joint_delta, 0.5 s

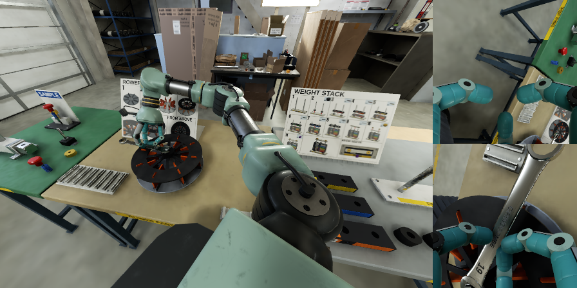R joints 93 47 -84 73 156 -113 140, 542 -254 117, -15 48 -86, 24 -83 -50, 7, tips 0 -24 136, 5 2 132, -5 2 132. L joints 84 63 -46 116 125 -117 -91, 506 318 241, 54 -20 -82, 84 8 54, 30, tips 0 23 132, 20 -12 132, -20 -11 133. Torso joints 224. Base. Head -54 40. Camera 76 -67 489, 45 -62 -65, -81 -59 0

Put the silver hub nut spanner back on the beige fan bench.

R499522500513481530524493t500514491i488495491m510495491 L501498499499499499502501t500501500i500500500m500500500 B500500500
